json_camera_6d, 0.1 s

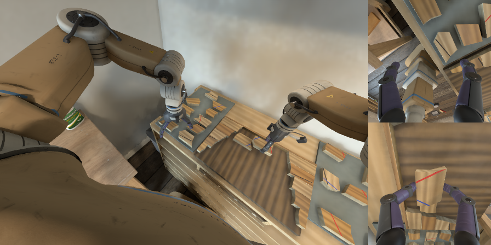R 385 109 588, -1 63 78, -64 59 -48, 51, tips 0 -34 146, 0 33 146. L -36 39 580, 0 63 78, 94 -26 20, 126, tips 0 75 146, 0 -74 147. Base. Camera 605, 0 -63 -78
{"right": {"position": [0.385, 0.109, 0.588], "rotation": [0.765, 0.503, -0.402, -0.644, 0.592, -0.484], "gripper": 0.051, "thumb": [0.000, -0.034, 0.146], "index": [0.000, 0.033, 0.146]}, "left": {"position": [-0.036, 0.039, 0.580], "rotation": [-0.328, -0.735, 0.593, 0.945, -0.256, 0.205], "gripper": 0.126, "thumb": [0.000, 0.075, 0.146], "index": [0.000, -0.074, 0.147]}, "base": [0.000, 0.000, 0.000]}

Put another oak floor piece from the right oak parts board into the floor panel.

{"right": {"position": [0.386, 0.110, 0.586], "rotation": [0.765, 0.502, -0.403, -0.644, 0.593, -0.484], "gripper": 0.036, "thumb": [0.000, -0.013, 0.140], "index": [0.000, 0.003, 0.137]}, "left": {"position": [-0.036, 0.039, 0.580], "rotation": [-0.328, -0.736, 0.592, 0.945, -0.256, 0.206], "gripper": 0.126, "thumb": [0.000, 0.075, 0.146], "index": [0.000, -0.074, 0.147]}, "base": [0.000, 0.000, -0.001]}
